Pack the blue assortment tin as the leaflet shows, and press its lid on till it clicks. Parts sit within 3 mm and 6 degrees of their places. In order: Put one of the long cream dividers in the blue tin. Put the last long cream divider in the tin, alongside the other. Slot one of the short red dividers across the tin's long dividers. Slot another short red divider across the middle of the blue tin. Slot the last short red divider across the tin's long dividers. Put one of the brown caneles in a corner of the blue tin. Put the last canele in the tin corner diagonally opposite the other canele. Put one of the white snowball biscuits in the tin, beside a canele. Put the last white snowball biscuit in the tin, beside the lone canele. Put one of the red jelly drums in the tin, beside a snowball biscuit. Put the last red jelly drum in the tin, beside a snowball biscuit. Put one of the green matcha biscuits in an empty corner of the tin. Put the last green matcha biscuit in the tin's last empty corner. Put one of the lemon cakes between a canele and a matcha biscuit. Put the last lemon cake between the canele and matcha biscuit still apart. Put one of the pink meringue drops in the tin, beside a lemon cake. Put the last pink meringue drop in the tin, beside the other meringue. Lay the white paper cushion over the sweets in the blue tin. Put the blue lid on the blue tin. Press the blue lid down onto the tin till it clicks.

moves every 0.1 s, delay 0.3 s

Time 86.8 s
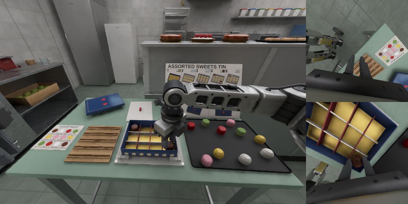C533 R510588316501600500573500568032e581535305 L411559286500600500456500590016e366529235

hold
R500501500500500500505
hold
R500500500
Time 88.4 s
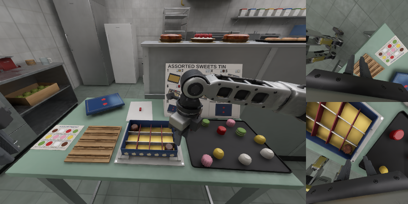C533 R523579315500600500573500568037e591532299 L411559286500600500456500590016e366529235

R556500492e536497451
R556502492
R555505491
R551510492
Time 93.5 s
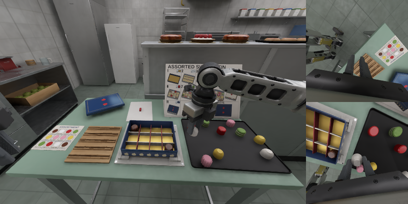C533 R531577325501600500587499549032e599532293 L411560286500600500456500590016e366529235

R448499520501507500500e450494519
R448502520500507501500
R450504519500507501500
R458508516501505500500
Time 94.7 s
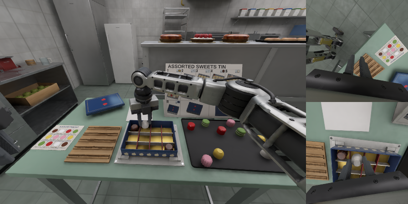C533 R486586341500600500595500531032e551534311 L411559286500600500456500590016e366529235

hold
R500506501
R500512501
R500513501
R500509500
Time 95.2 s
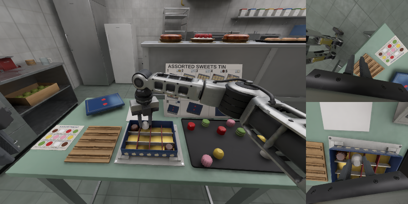C533 R486587341500600500595500531032e552534311 L411559286500600500456500590016e366529235

R500505500
R500502500
hold
hold
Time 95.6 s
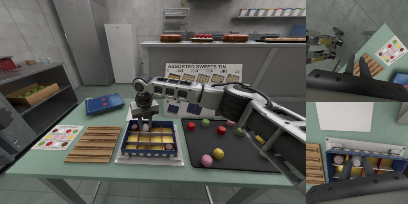C533 R486591342500600500595500531032e551537311 L411559286500600500456500590016e366529235

R500500500500500500507
hold
hold
hold
R500499500
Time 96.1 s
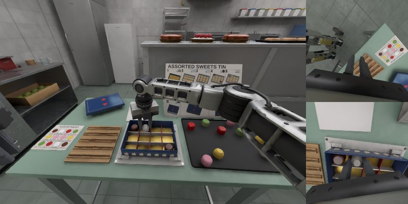C533 R486592342500600500595500531034e551537311 L411559286500600500456500590016e366529235

R500495500
R499489500
R500480499e502487500
R503474498
R518476495
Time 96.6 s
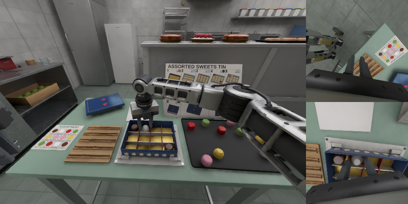C533 R486591342500600500595500531039e551537311 L411559286500600500456500590016e366529235

R534483491
R546491489
R550496488500499500507
R551500487e551500485
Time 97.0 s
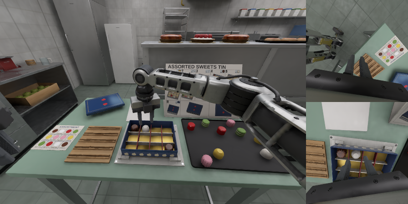C533 R489582341500600500595500531039e555532311 L411560286500600500456500590016e366529235

R551501486499500500500e548500482
R551501486e547501478
R551501487e544501475
R551500487
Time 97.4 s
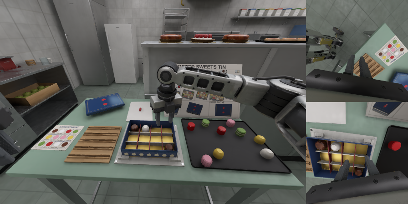C533 R510579336500600501595500531046e576532306 L411560286500600500456500590016e366529235

R551500487
R551500487
R550501487
R550501487
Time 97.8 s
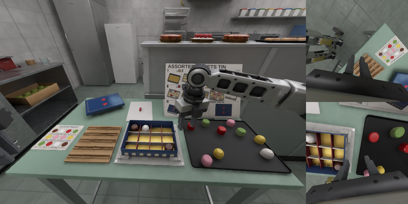C533 R532579330500600501595500531046e596532296 L411559286500600500456500590016e366529235

R551500488
R551499487
R551500487
R552500487
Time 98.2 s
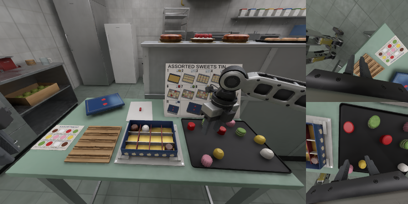C533 R554579324500600500595500531046e611533280 L411559286500600500456500590016e366529235

R552501488
R551504487
R549508487
R544515488
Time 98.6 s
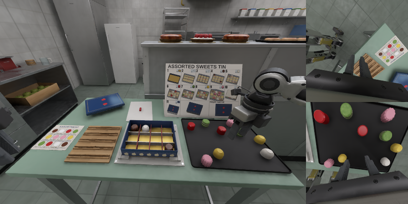C533 R576579319500600500595500531046e621533262 L411559286500600500456500590016e366529235

R536520490
R525518494
R515513497
R506506499
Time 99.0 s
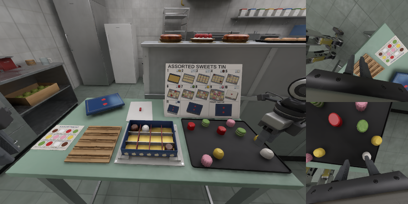C533 R597583314500600500595500531046e624532247 L411559286500600500456500590016e366529235

hold
R500500500
hold
R500501500
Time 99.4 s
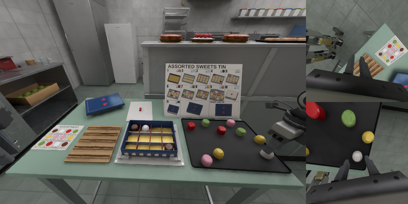C533 R605589312500600500595500531046e625532242 L411559286500600500456500590016e366529235

R500507500
R500513501
R500513501
R500510501
R500506500
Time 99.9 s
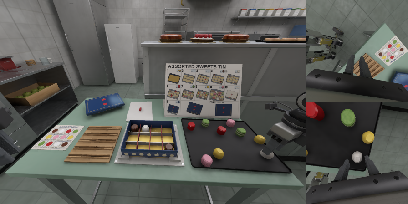C533 R605591312500600500595500531046e625532242 L411559286500600500456500590016e366529235

R500502500
hold
R500500500500500500488
hold
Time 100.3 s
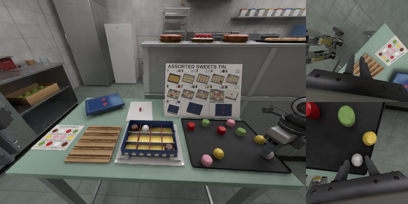C533 R605595312500600500595500531046e625532243 L411559286500600500456500590016e366529235

hold
hold
hold
hold
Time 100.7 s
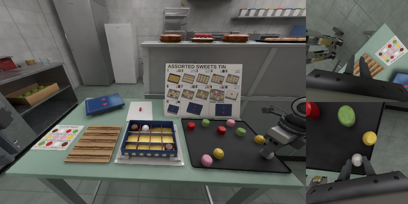C533 R605595312500600500595500531034e625532243 L411559286500600500456500590016e366529235

R500499500500500500497
R500499500500500500508
R500500500
hold
hold
R500500500500500500508
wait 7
R500496500
R500490500
R500480500
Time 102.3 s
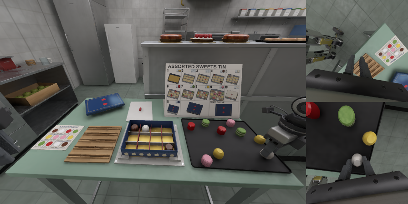C533 R605594312500600500595500531033e625532243 L411559286500600500456500590016e366529235

R497472501
R485468501
R472470501
R459479501
